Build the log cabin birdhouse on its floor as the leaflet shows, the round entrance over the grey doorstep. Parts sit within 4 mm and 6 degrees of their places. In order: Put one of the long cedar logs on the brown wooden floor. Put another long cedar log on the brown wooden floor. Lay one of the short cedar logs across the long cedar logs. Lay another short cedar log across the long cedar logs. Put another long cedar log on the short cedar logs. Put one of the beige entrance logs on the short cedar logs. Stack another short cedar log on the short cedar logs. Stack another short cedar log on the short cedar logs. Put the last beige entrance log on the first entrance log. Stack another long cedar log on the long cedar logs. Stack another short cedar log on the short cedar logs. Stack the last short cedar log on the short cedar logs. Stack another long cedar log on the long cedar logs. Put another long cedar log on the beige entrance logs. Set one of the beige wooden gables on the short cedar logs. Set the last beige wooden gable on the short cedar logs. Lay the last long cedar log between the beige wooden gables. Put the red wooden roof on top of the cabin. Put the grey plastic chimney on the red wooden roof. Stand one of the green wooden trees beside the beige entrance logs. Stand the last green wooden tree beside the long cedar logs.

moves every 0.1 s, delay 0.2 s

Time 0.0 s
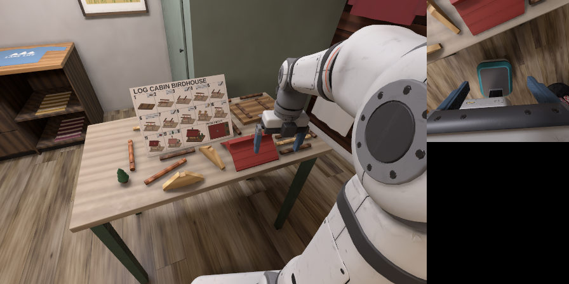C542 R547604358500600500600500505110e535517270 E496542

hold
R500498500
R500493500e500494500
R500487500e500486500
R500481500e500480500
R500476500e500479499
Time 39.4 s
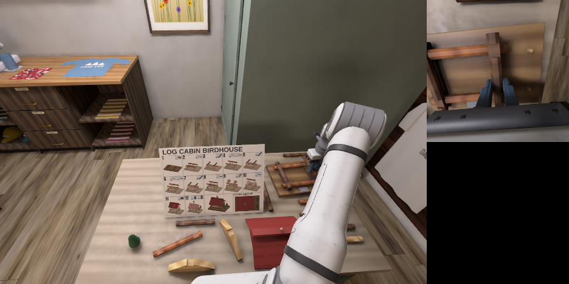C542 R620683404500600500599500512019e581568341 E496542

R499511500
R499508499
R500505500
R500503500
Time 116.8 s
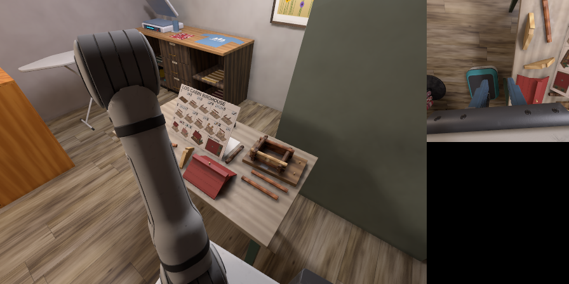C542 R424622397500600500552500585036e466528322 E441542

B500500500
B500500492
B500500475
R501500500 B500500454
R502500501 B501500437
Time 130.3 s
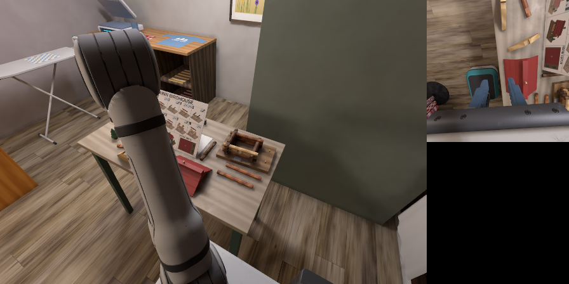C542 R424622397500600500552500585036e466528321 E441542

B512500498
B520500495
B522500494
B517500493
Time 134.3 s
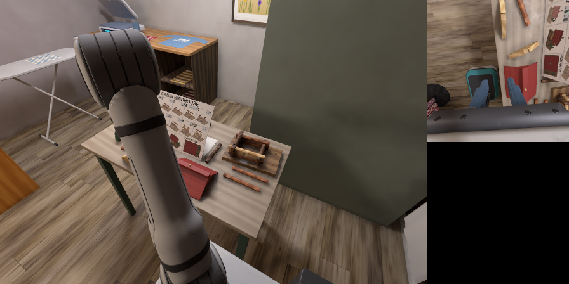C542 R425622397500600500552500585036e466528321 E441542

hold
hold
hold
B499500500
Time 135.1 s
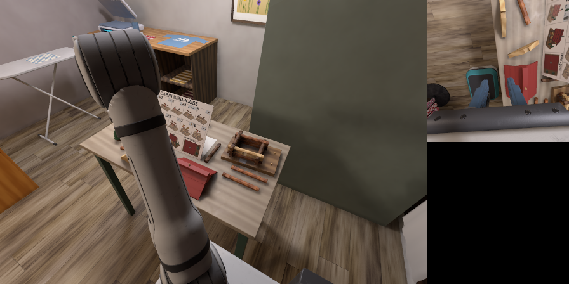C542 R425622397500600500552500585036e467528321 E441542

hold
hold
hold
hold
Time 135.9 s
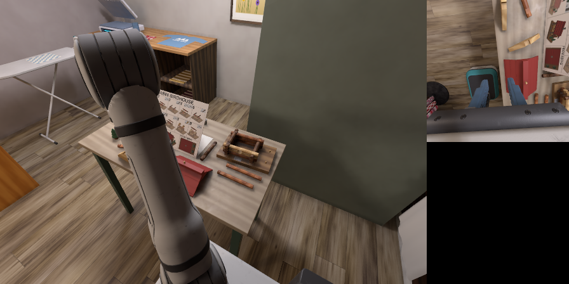C542 R424622397500600501552500585036e466528321 E441542

B513500495
B522500491
B523500488
B517500489
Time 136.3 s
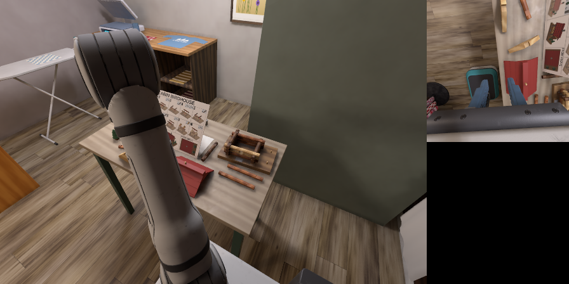C542 R424621397499600501552500585036e466528321 E441542

hold
hold
hold
hold
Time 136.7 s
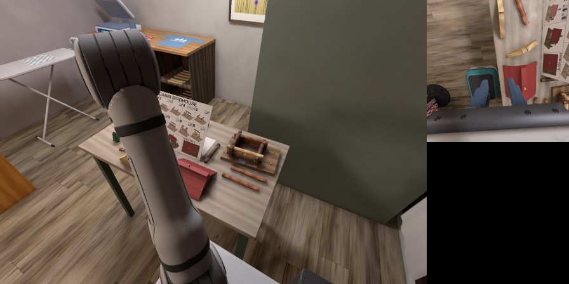C542 R424622397500600500552500585036e466528322 E441542

hold
hold
B499500500
B493500502
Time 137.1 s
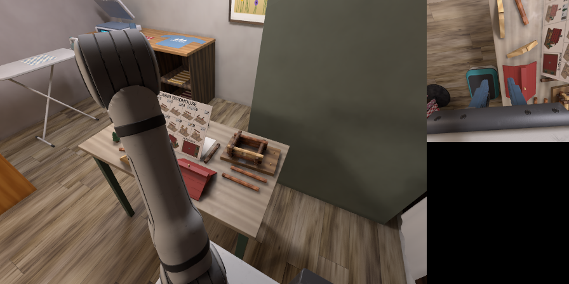C542 R424622397500600500552500585036e466528321 E441542

B484500506
B477500510
B478500511
B487501509
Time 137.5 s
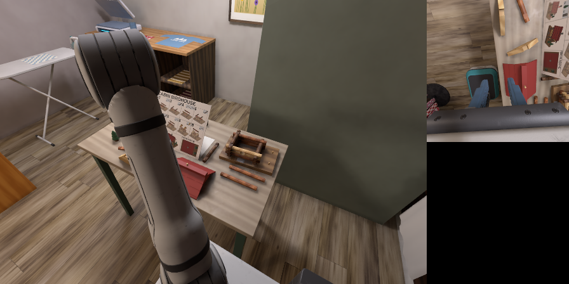C542 R425622397500600500552500585036e466528322 E441542

hold
hold
hold
hold
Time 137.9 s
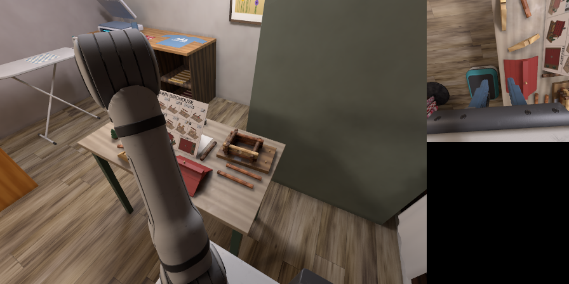C542 R425622397500600500552500585036e467528321 E441542

hold
hold
hold
hold
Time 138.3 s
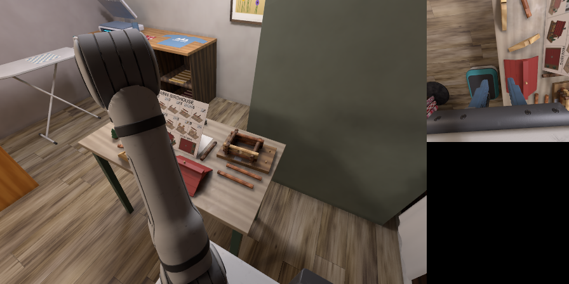C542 R424622397500600500552500585036e466528321 E441542

hold
hold
B502500499
B510500496
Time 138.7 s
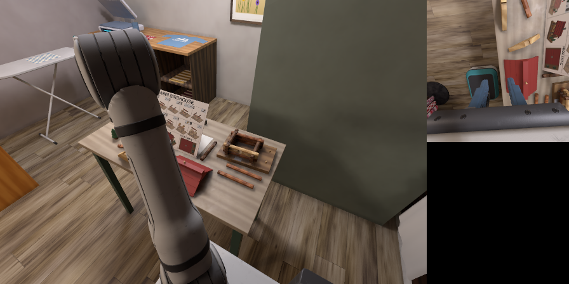C542 R424622397500600500552500585036e466528321 E441542

B519500492
B523500489
B519500487
hold
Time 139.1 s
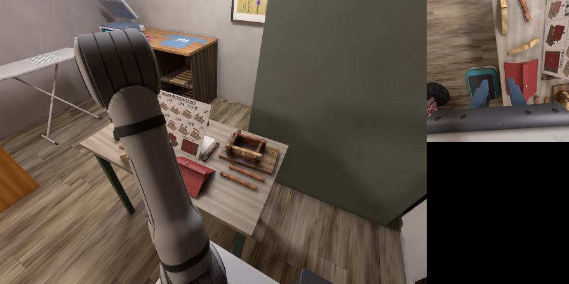C542 R424622397500600501552500585036e467528321 E441542

hold
hold
hold
B500500500
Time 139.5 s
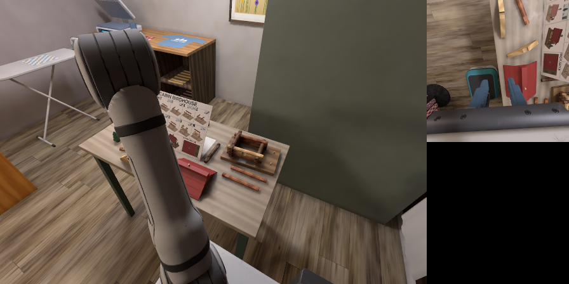C542 R424622397500600501552500585036e466528322 E441542

B496500499
B486500495
B477500491
B476500488
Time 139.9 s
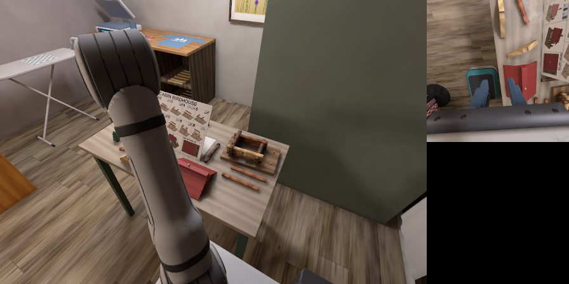C542 R425622397500600500552500585036e466528322 E441542

B484500487
hold
hold
hold
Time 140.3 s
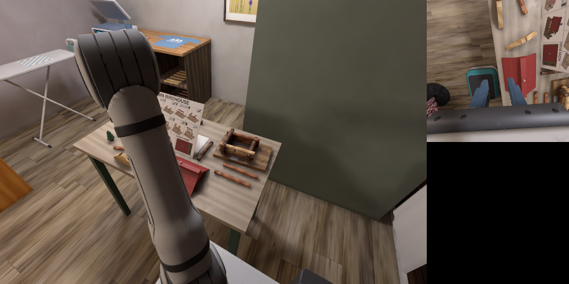C542 R424621397499600501552500585036e465528322 E441542

hold
hold
hold
hold
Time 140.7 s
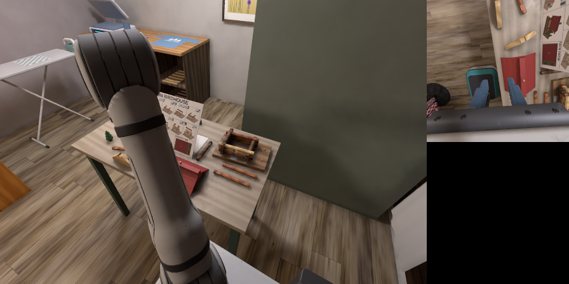C542 R424622397500600501552500585036e466528322 E441542

hold
B500500500
B504500500
B512500500
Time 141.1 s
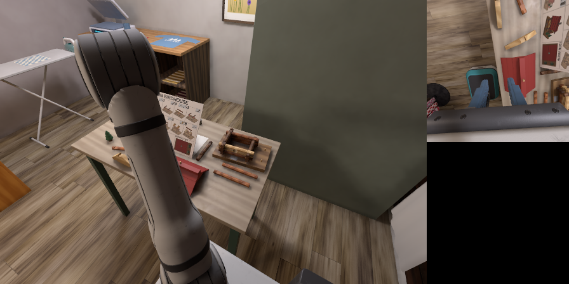C542 R424622397500600500552500585036e466528322 E441542

B520500500
B522500500
B517500500
hold
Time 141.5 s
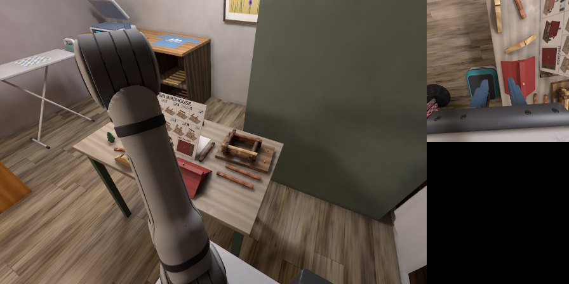C542 R424622397500600501552500585036e467528321 E441542

hold
hold
hold
hold
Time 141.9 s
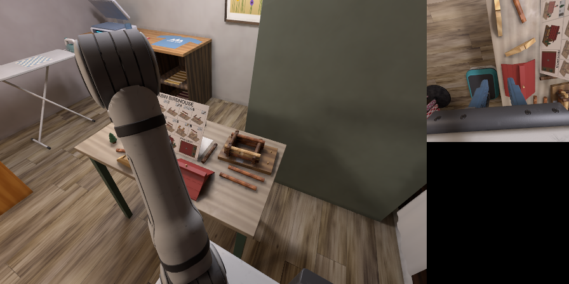C542 R424622397500600501552500585036e466528322 E441542

hold
hold
B500500508
B500500525
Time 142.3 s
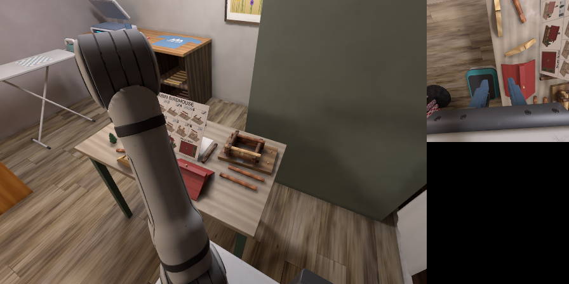C542 R424622397500600500552500585036e466528322 E441542

B500500546
R499500499 B500501562
R498500499 B500501567
R499500499 B500502563
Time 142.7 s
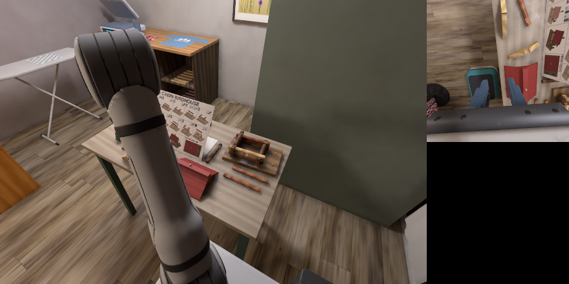C542 R424622397500600500552500585036e467528322 E441542

B501503546
hold
R501500501
R502500501
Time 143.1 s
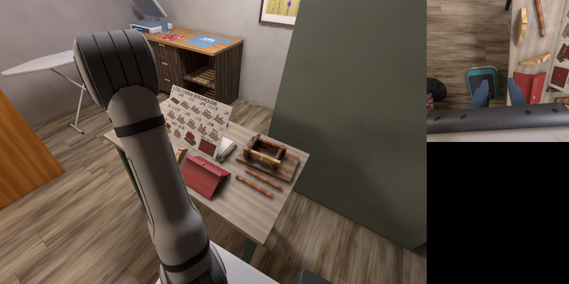C542 R424622397500600501552500585036e466528322 E441542

hold
hold
hold
B500500497
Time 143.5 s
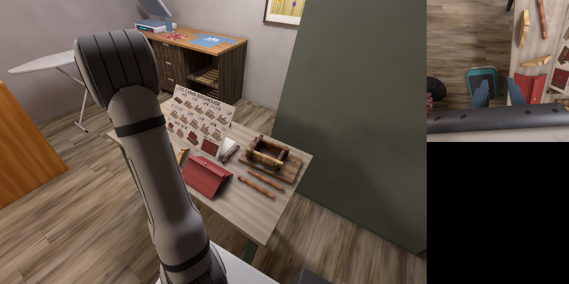C542 R424622397500600500552500585036e466528321 E441542

B500500486
B500500467
R502500500 B501500447
R502500501 B501499433
